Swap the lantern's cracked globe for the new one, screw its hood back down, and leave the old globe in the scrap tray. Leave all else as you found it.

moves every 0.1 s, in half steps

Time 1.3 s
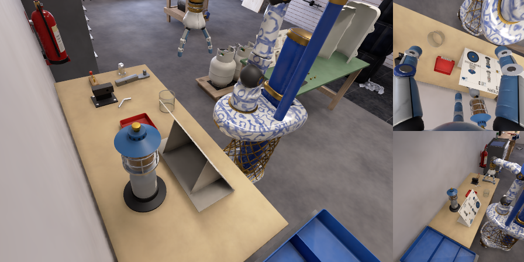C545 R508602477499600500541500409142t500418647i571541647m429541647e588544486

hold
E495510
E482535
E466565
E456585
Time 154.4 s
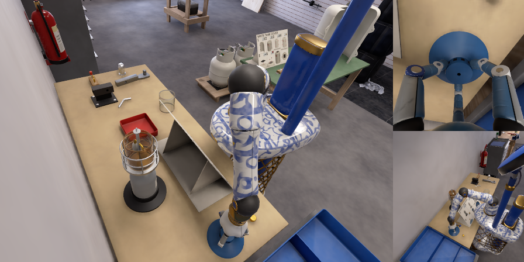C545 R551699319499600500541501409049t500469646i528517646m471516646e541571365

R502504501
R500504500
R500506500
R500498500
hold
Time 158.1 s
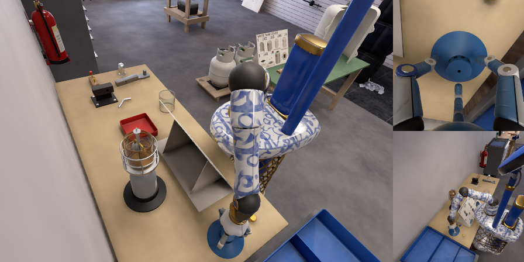C545 R551697319499600500541500409082t500451647i542524647m458524647e541569367

R499464502t500483500i515509500m485509500
R498458501
R498450499
R499444498
R501438498
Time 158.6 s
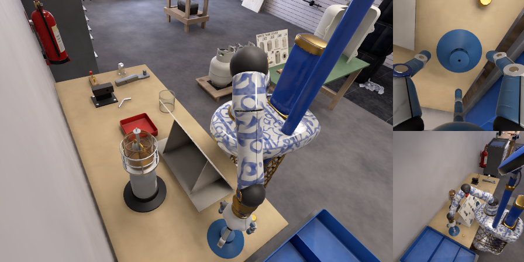C545 R550685319499600500541500409116t500434647i557533647m443533647e541561372

R502432501
R501422502500500500500
R501414502
R500408500
R501406498
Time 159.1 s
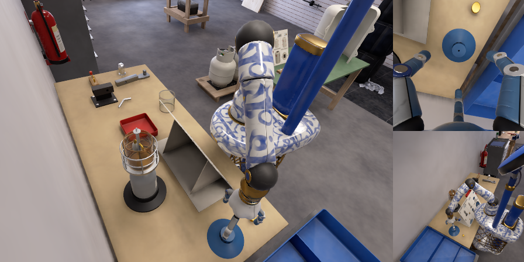C545 R551663319499600499541500409116t500434647i557533647m443533647e544550382

R500406500
R499406502
R498404501
R498402501
R495402503
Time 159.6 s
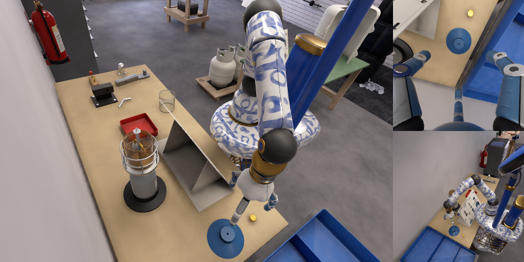C545 R551637319499600499541500409116t500434647i557533647m443533647e548540393

R495404503
R488406505
R476410512
R460418518
R446428524
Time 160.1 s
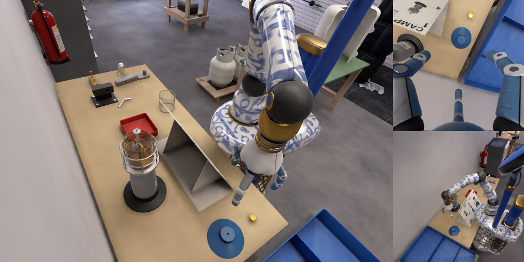C545 R545612322499600499541500409116t500434647i557533647m443533647e551535402

R431444533
R422456541
R418470542
R418480542
R415484543
